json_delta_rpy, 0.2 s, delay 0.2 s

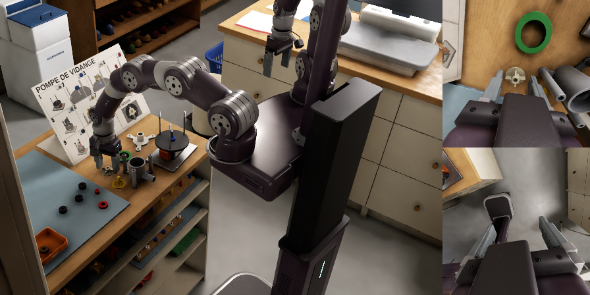R 278 -306 310, 0 0 -100, 0 -100 0, 94. L 538 255 24, -1 0 -100, -93 -36 1, 56. Base. Camera -576 998 1159, 50 -61 -62, -74 -67 6

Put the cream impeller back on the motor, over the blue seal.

{"left": {"position": {"x": -0.6, "y": 0.1, "z": -0.2}, "rotation": {"roll": -0.3, "pitch": -0.2, "yaw": 0.0}, "grip": 0.17}}
